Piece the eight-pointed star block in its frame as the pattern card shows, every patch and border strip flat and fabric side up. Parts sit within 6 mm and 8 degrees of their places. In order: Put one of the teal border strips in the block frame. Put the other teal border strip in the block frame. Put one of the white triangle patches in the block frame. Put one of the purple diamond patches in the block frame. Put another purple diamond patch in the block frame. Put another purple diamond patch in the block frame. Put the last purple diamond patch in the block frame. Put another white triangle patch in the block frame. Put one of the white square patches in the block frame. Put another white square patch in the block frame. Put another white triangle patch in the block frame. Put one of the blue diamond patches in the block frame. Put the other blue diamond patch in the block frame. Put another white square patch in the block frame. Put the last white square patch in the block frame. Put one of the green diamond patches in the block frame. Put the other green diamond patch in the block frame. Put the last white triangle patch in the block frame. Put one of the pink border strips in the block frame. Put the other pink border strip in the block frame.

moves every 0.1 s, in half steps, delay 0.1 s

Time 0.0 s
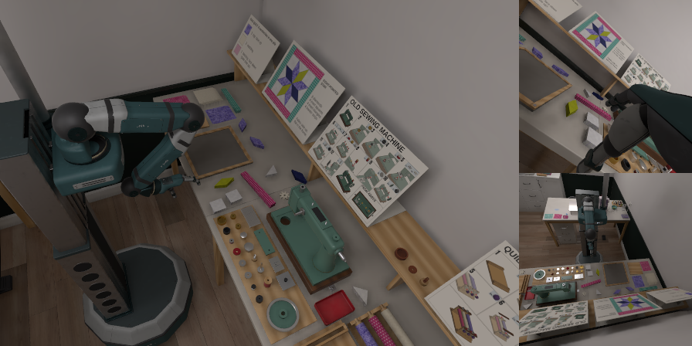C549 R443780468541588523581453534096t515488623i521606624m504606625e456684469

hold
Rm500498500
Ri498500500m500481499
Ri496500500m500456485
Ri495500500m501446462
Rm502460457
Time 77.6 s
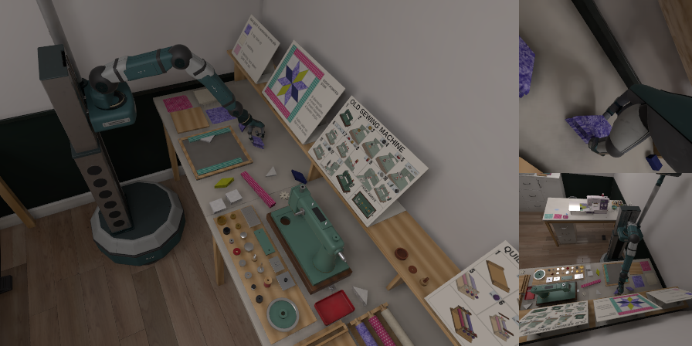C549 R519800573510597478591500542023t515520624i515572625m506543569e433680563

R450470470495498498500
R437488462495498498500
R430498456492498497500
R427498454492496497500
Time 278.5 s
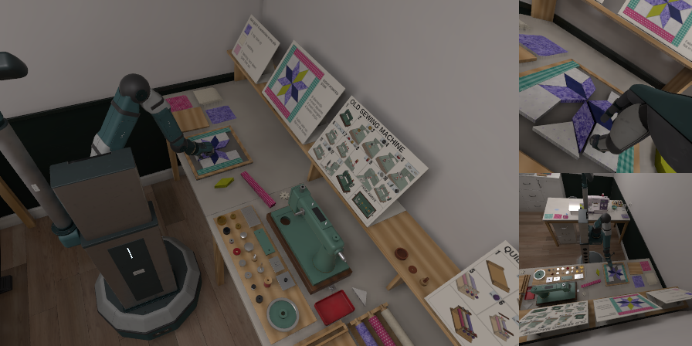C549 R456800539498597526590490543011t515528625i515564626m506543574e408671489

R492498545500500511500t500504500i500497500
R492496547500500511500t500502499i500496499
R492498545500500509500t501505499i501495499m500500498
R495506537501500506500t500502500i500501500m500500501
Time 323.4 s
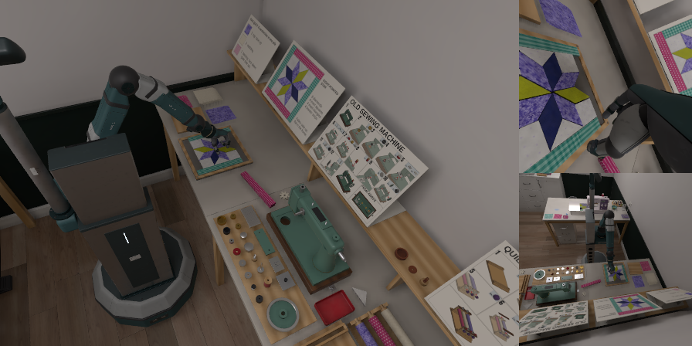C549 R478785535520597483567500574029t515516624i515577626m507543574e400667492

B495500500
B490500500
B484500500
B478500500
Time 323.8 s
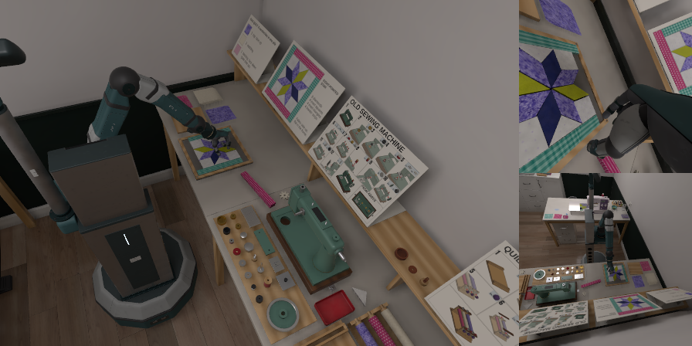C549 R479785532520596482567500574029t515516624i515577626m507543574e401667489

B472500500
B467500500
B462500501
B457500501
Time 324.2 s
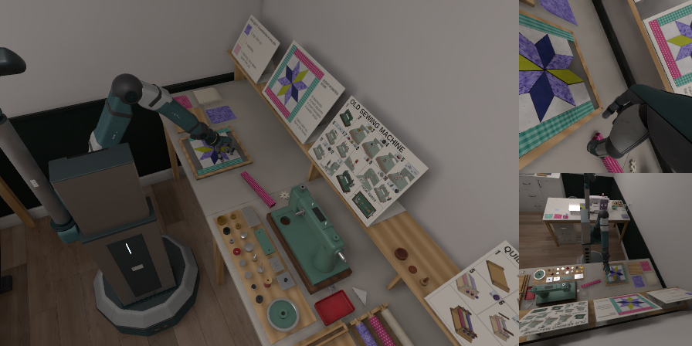C549 R485785520520596482567500574029t515516624i515577626m507543574e407667477

B452500501
B447500500
B443500501
B440500501
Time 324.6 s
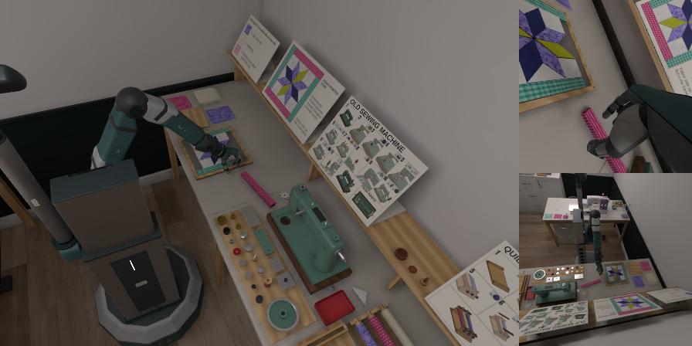C549 R494785500520596483567500574029t515516624i515577626m507543574e416667458

B436500501
B433500500
B430500500
B428500501
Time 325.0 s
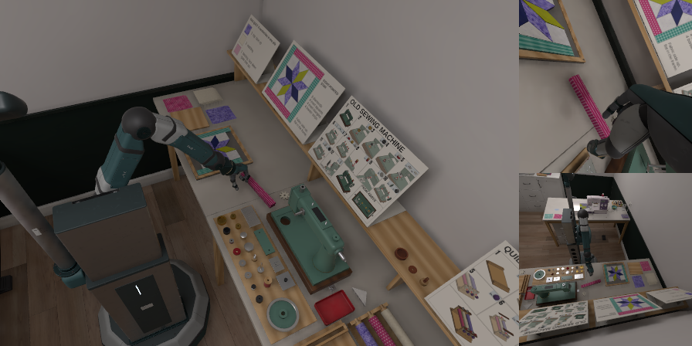C549 R505785475520596483567500574029t515516624i515577626m507543574e427667432

B426500501
B424500501
B423500501
B423500501
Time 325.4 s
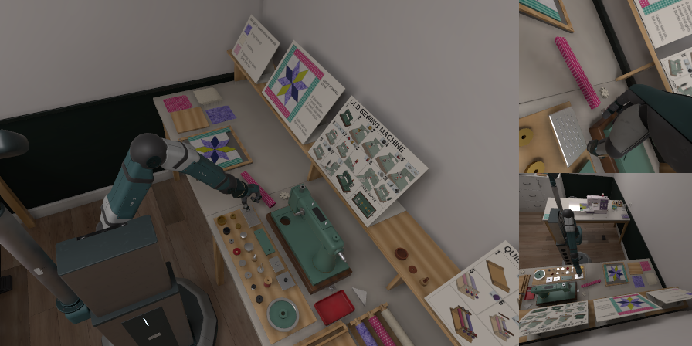C549 R518785447520597483567500574029t515516624i515577626m507543574e440667404

B423500501
B422500501
B423500501
B424500501
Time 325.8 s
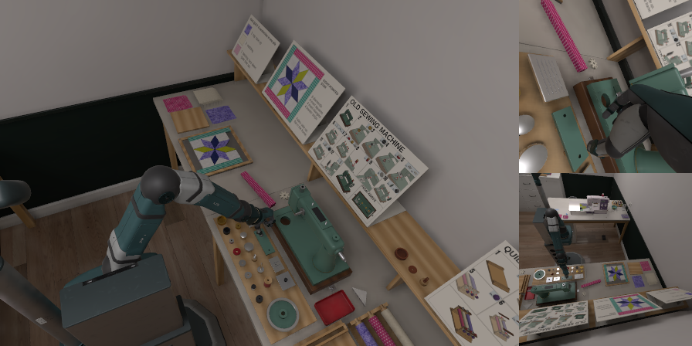C549 R532785418520597483567500575029t515516624i515577626m507543574e454667375

B426500500
B427500500
B430500501
B432500501
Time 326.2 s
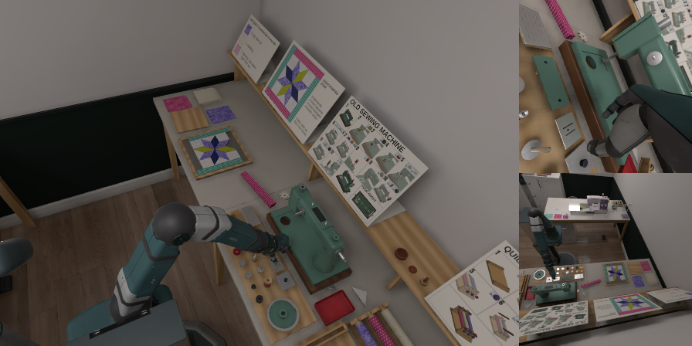C549 R545785390520597483566500575029t515516624i515577626m507543574e467667347

B436500501
B439500500
B443500501
B447500501
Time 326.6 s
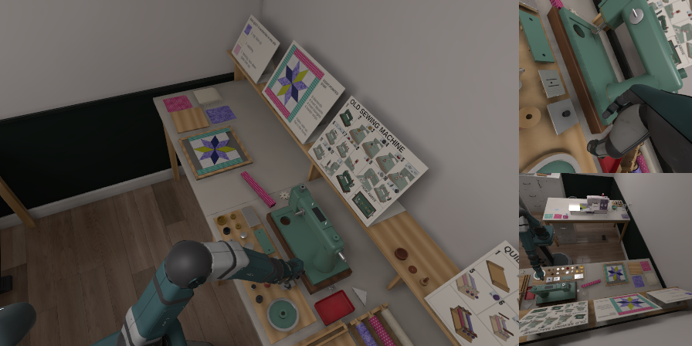C549 R555785367520597483566500575029t515516624i515577626m507543574e478667324

B451500501
B455500500
B461500500
B466500500
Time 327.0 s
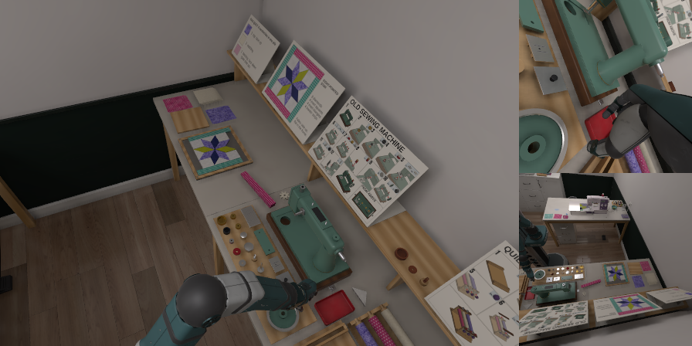C549 R563785350520597483566500575029t515516624i515577626m507543574e486667307

B471500500
B476500500
B482500500
B488500500
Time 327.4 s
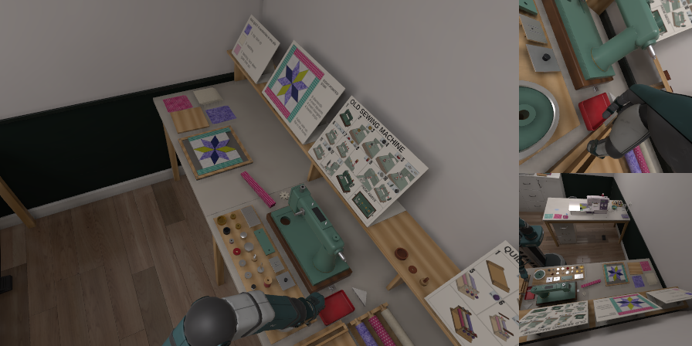C549 R568785341520597483566500575029t515516624i515577626m507543574e490667298

hold
hold
hold
hold
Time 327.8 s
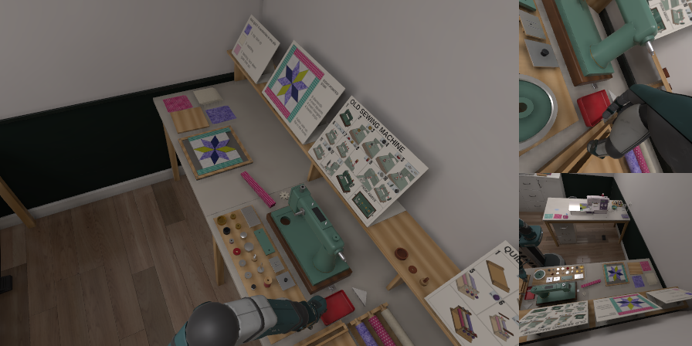C549 R568785340520596483566500575029t515516624i515577626m507543574e491667296

hold
hold
R503500501
R514502507
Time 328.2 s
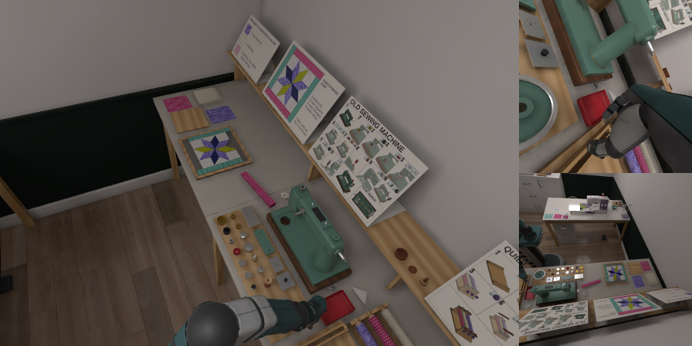C549 R568785340520596483566500575029t515516624i515577626m507543574e491667296

R531506515
R551512526
R567516534
R576518539
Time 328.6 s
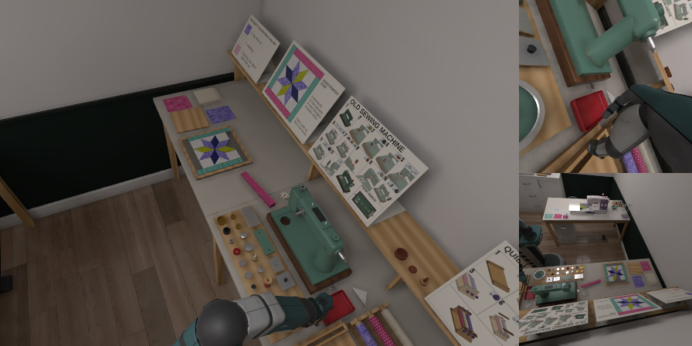C549 R578787345520596482566500575029t515516624i515577626m507543574e498672300

R578518538
R580518537499500498500
R581518539
R580520543
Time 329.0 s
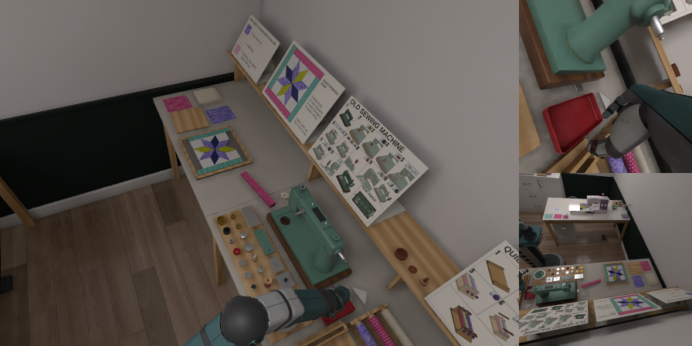C549 R595791352519596482566501575029t515516624i515577626m507543574e509682306

R577522545
R574524548501498497500
R568526551
R563528549
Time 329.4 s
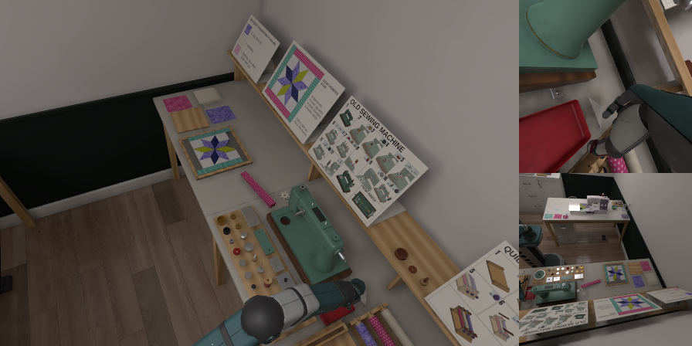C549 R610796362520596482566501575029t515516624i515577626m507543574e518697311

R557530545501498497500
R545524537
R531516526
R515506513
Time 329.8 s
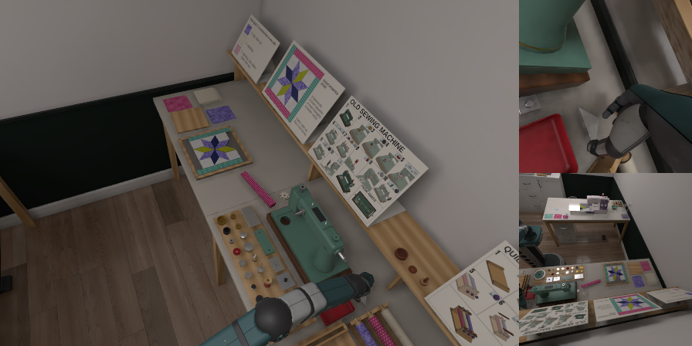C549 R620801369520596482565500576029t515516624i515577626m507543574e524711315

R504502505
hold
R500500500500500500500
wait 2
R499502503
R500506504
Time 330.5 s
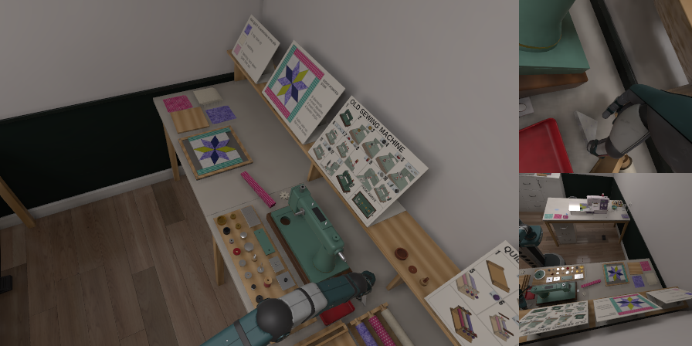C549 R621801370520596482565500576029t515516624i515577626m507543574e524712316

R501510506
R502514505500498500500
R502516504
R500516504
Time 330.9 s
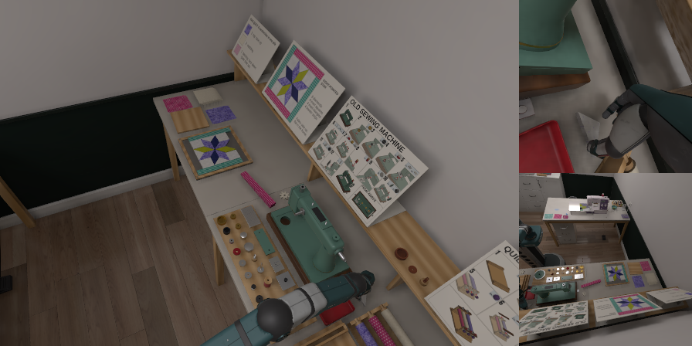C549 R621803371521596482565500576029t515516624i515577626m507543574e525714316

R499516503
R498514501
R499510498
R500508500
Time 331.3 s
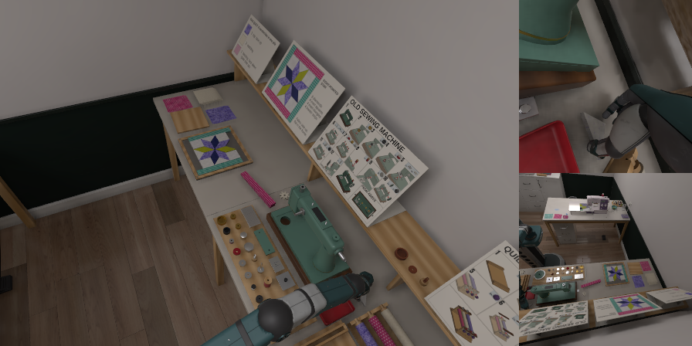C549 R621807372521596482565500576029t515516624i515577626m507543574e525716317

hold
hold
hold
R499500498
R498500496t500506500i500494500
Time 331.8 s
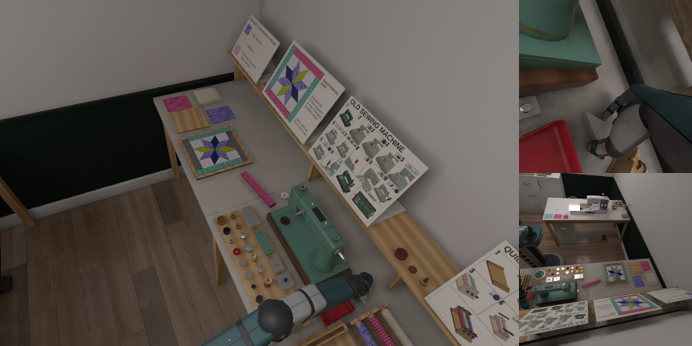C549 R621807372521596482565500576029t515516624i515577626m507543574e526717317

hold
Ri500493500
Rt500505500i500493500
Ri500493500
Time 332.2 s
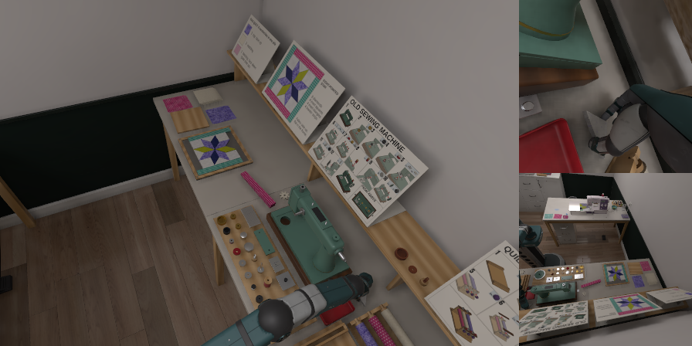C549 R621807371521596482565500576021t515521625i515571626m507543574e526716317

Rt500502500i500496499
Rt501503499i501495498m500500498
Rt501504499m500500497
Rt501507499i501493499m500500497
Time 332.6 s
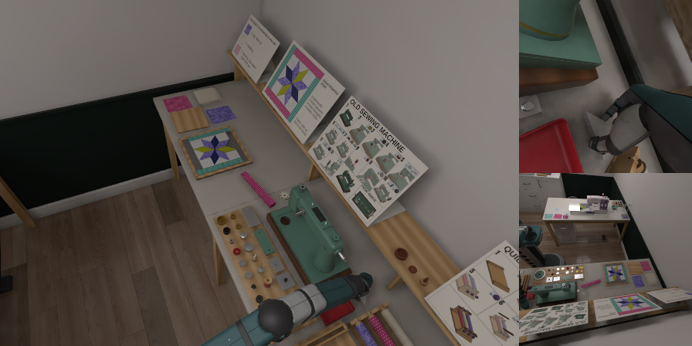C549 R621807371521596482565500576020t515521625i515569625m507544573e526716317

Rt500507499m500500497
hold
hold
R500498500
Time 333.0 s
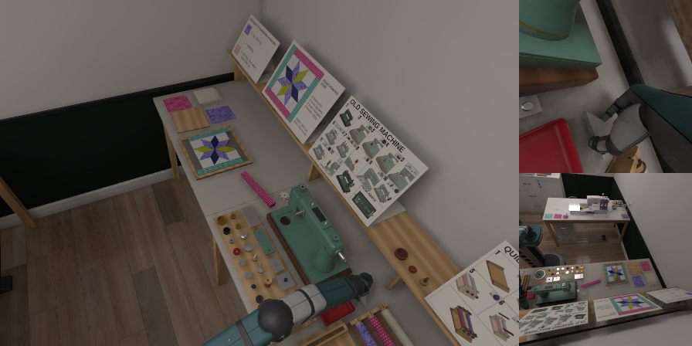C549 R621807371521596482565500576019t515521624i515568626m507544569e526716317

R500496500
R501494502
R502492499
R500494500
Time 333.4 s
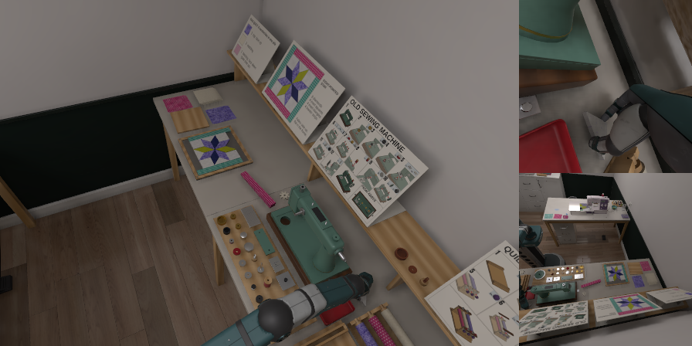C549 R621806371521596482565500576019t515522624i515568626m507544569e525716317

R499494498500500500500
R500484496
R498470490
R483458477500502500500
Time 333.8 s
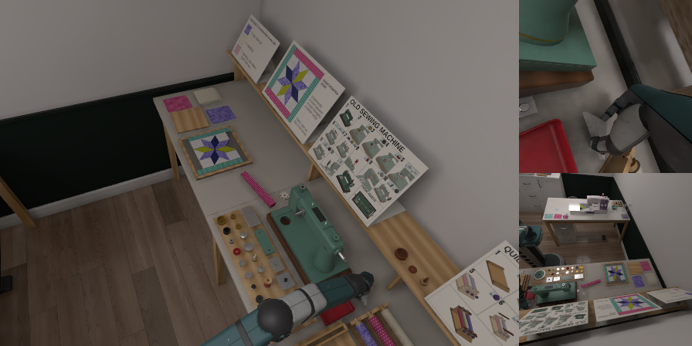C549 R621803370521596482565500576019t515522624i515568626m507544569e525713316

R465450465
R448456455500502500500
R436466449
R433474447499502503500
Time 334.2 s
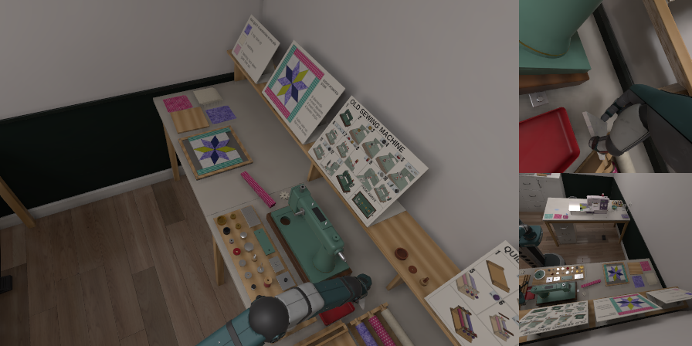C549 R611794362521596482566499575019t515522624i515568626m507544569e518696311

R430476446499504503500
R429478448
R429478453
R428480460
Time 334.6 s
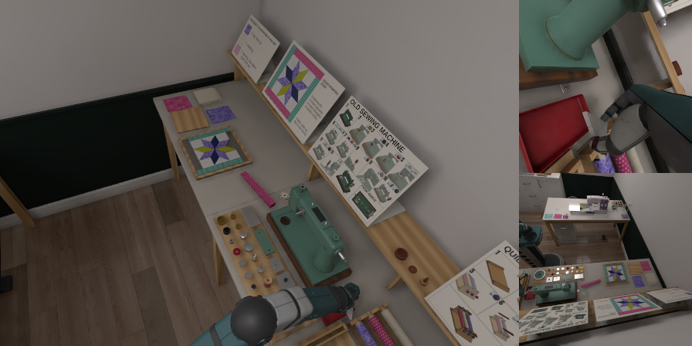C549 R596789351521596482567500574019t515522624i515568626m507544569e509682305

R425482463
R422484467
R420486468498498501500
R418486468
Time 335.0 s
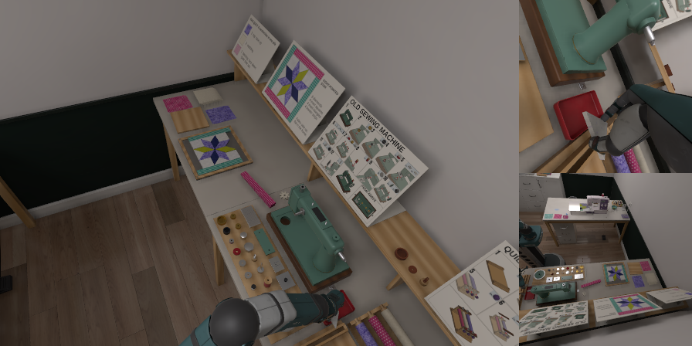C549 R580786344521596482566500575019t515522624i515568626m507544569e498672300

R418486468498498501500
R421486469498498501500
R428488471498498501500
R445490479
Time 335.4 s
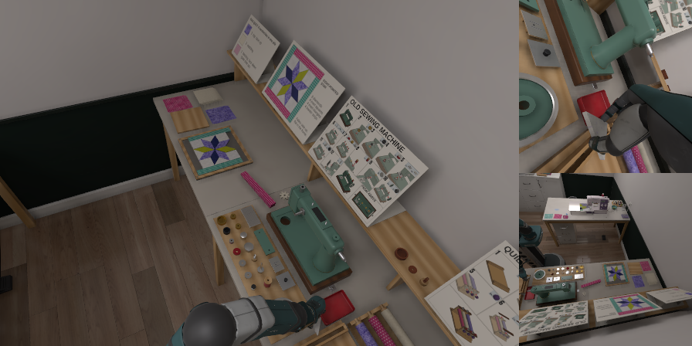C549 R564783338521596483565499576019t515522624i515568626m507544569e487664294

R463494486
R482498493499500503500
hold
hold
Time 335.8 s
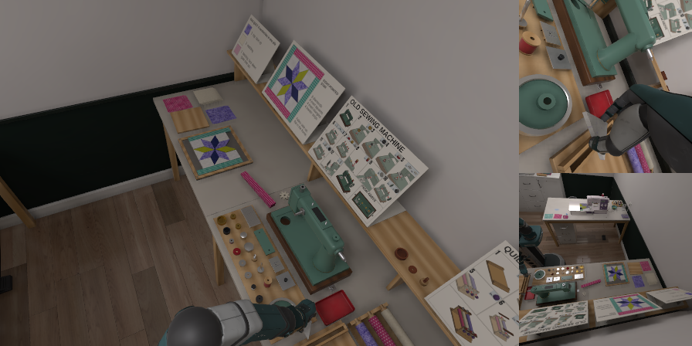C549 R559782336520596482565500576019t515522624i515568626m507544569e483663293

hold
hold
B502500500
B507500500
B513500500
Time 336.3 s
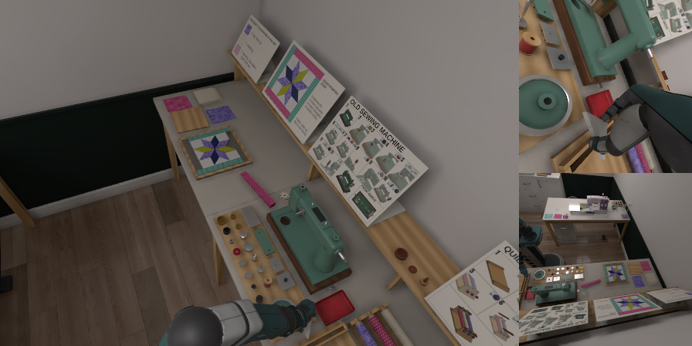C549 R559782336520596482565500576019t515522624i515568626m507544569e483663294

B518500499
B523500499
B528500499
B533500499
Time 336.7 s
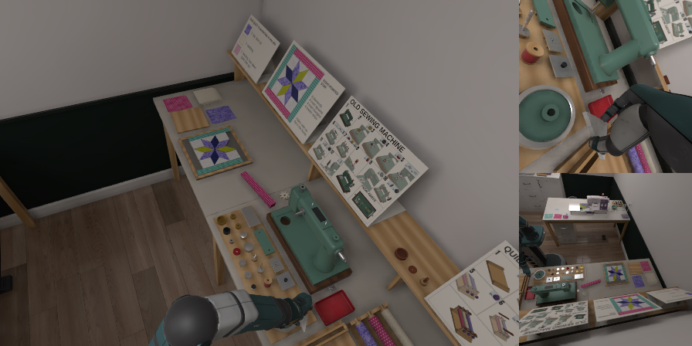C549 R555782343520596482565500576019t515522624i515568626m507544569e479663302

Rt501506499m500500499 B538500498
B543500498
B547500498
B551500498
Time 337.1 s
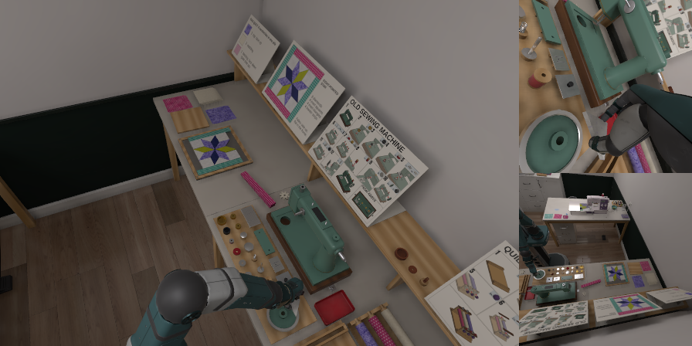C549 R548782358520596482565501576019t515522624i515568626m507544568e472663318

B555500498
B559500498
B562500498
B565500497
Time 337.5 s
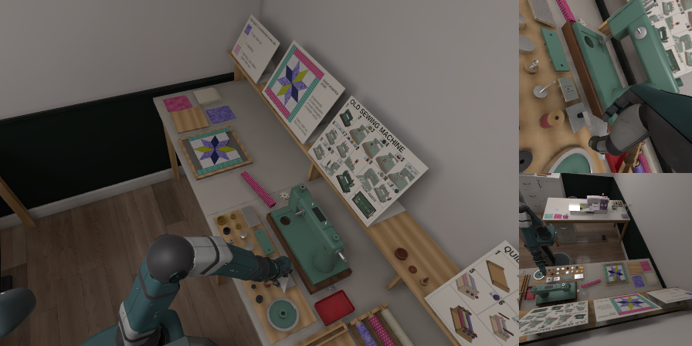C549 R539782378520596482565501576019t515522624i515568626m507544568e462663339

B568500497
B571500497
B573500497
B574500497
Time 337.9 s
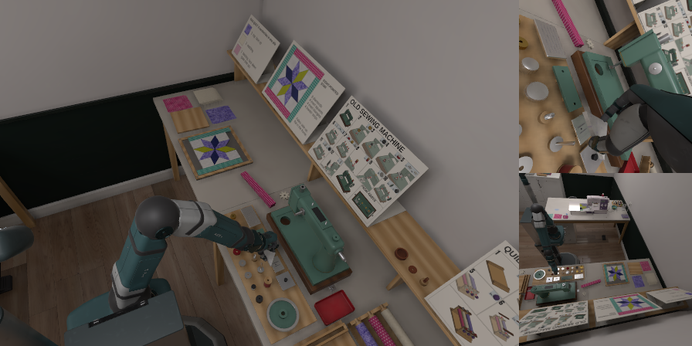C549 R528782404520596482566501575019t515522624i515568626m507544568e450663366

B576500497
B577500497
B578500497
B578500497
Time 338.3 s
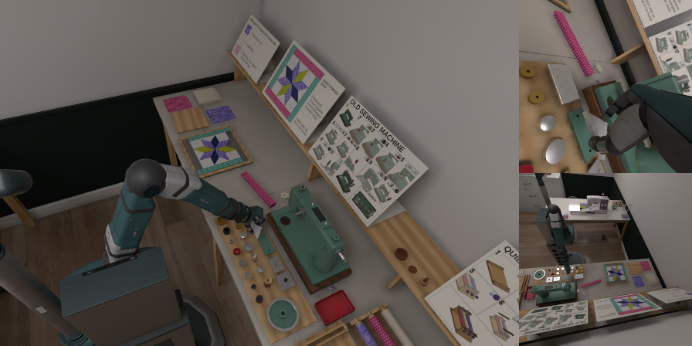C549 R515782432520596482567501575019t515522624i515568626m507544568e437663395

B579499497
B578499497
B577500498
B576500499
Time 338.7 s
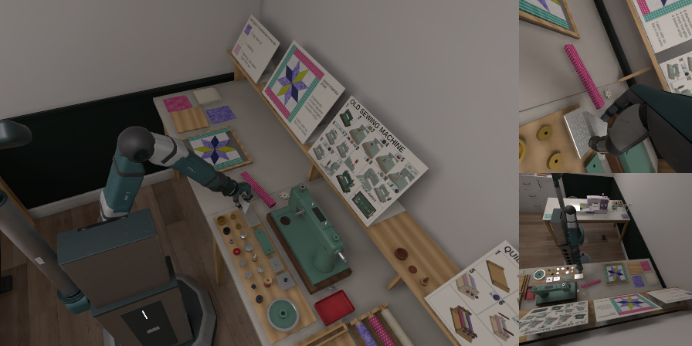C549 R503782461520596481567501574019t515522624i515568626m507544568e424663424

B574500498
B573500497
B570500498
B568500497
